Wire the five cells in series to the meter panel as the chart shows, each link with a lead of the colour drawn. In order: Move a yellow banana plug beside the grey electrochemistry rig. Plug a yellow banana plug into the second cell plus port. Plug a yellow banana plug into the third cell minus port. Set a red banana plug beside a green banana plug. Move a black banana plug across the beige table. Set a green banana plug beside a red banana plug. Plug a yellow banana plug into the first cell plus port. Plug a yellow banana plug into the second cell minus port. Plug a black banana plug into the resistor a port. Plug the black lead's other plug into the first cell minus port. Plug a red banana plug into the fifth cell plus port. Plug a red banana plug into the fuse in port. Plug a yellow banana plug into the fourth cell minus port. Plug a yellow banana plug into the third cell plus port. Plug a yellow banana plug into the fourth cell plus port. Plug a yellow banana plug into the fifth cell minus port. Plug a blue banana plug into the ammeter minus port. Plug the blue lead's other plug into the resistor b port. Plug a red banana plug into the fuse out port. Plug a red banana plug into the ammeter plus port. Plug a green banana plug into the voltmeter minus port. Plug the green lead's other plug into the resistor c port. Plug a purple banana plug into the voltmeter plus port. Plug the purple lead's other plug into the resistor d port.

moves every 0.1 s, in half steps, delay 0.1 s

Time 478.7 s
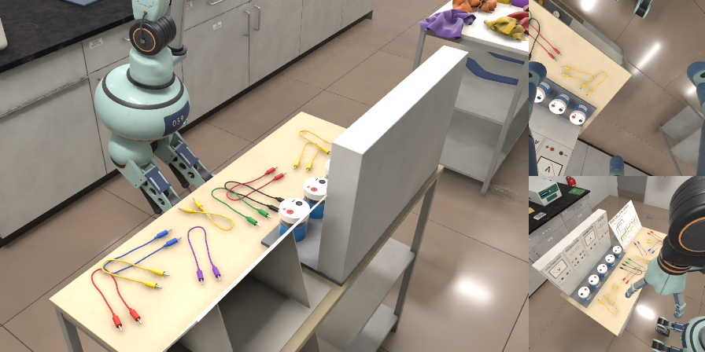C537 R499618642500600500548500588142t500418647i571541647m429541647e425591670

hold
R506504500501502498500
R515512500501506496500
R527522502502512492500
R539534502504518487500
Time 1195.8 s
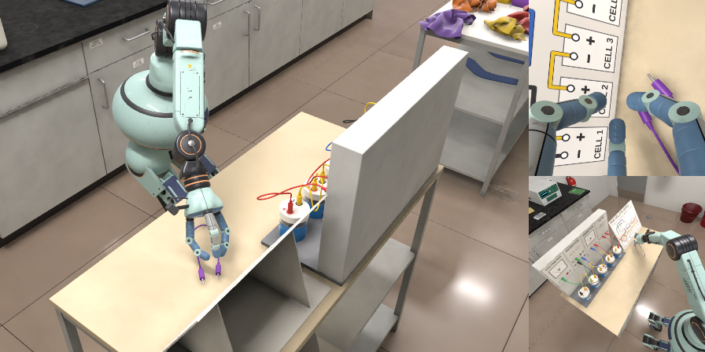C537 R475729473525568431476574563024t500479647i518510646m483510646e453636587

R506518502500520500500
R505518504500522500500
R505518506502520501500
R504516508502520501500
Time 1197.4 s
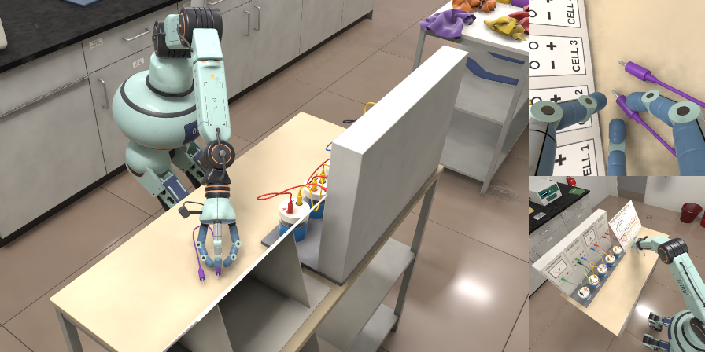C537 R477739476504569428496572569024t500479647i518510646m483510646e460641587

R500508500
R501508498
R499506497
R501506498
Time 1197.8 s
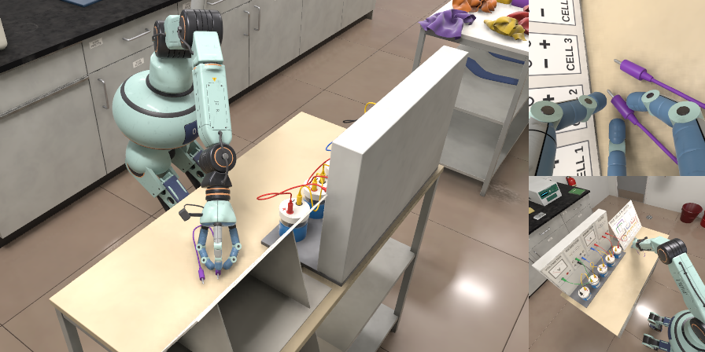C537 R477741476504569428496572569024t500479647i518510646m483510646e461642587

R500508500
R500508500i500501501m499501501
R500508500i500502501
R498508499i500503501m499503501
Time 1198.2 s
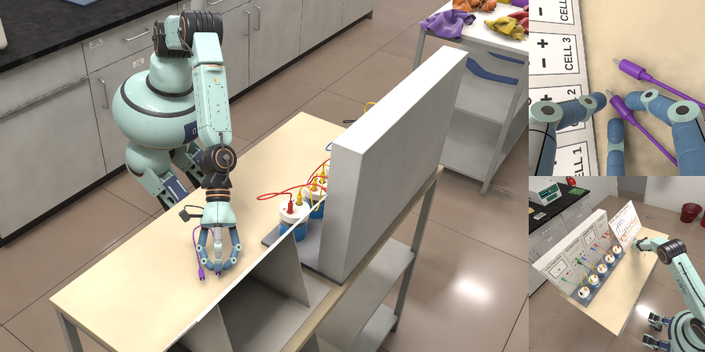C537 R477741476504569428496573569023t500479647i517508646m483508646e461643587

Ri500504501
R501508498m499504502
Ri501505502m499505502
Ri501506502
Rm499506502
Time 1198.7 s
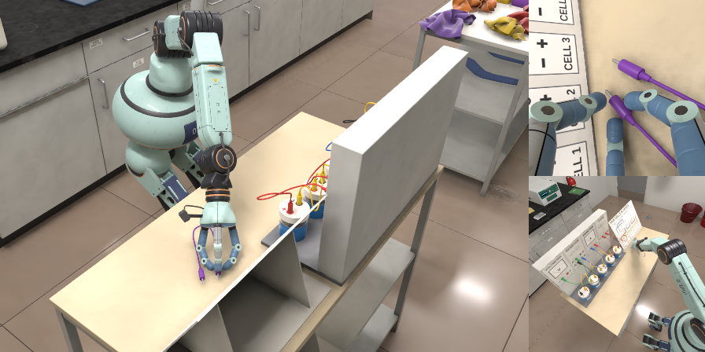C537 R477741476504569427496573569023t500479647i517508646m483508646e461643587

Ri501507502m498506502
Rt500502500i500504501m500504501
R499510497t500504499i495500499m505500499
R498512499t500506498i492497497m508497497
Rt500508496i489496495m511496495
Rt500507497i491497496m509497496
Rm508498497
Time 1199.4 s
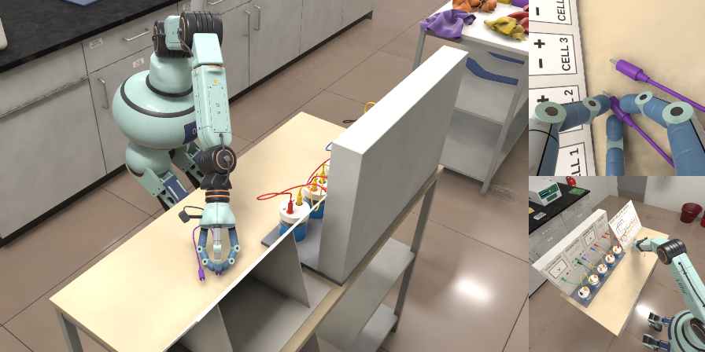C537 R477742476504569428496573569010t500487644i512504644m488504644e460643586

hold
R501504498
Ri492499497
hold
hold
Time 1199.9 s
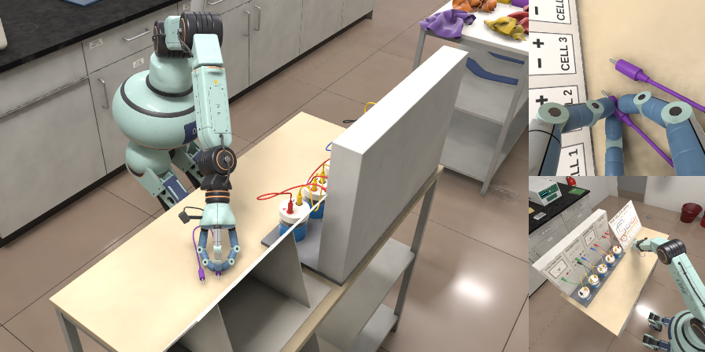C537 R477742476504569428496573569008t500489643i512503644m488503644e461643586

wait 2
R501502498
R501498498m508500497
R500494500
R500488500
R500486500m508499497
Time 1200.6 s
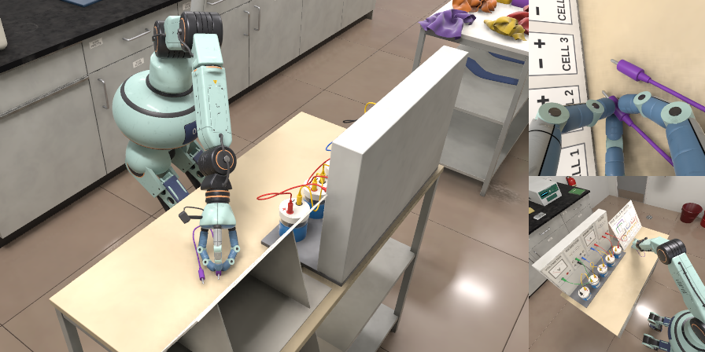C537 R477742476504569428496572569008t500489643i512504644m488504644e460642587

R500484500
R500482500
R499480502
R499482504
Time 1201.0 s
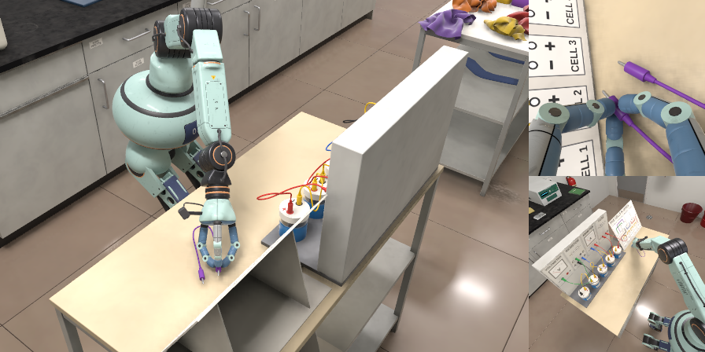C537 R477738476504569427496573569008t500489643i512504644m488504645e460640588

hold
hold
hold
hold
